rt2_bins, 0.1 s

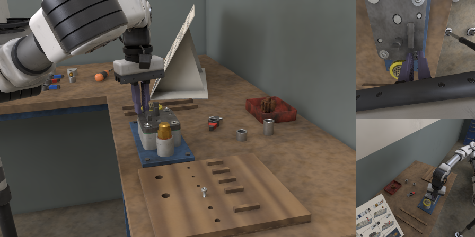R 510 50 78, 0 0 -100, -97 -25 0, 10. Base. Camera 400 -822 383, 21 91 -36, 97 -24 -3

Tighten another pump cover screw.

0 128 128 128 128 127 128 198 128 128 128
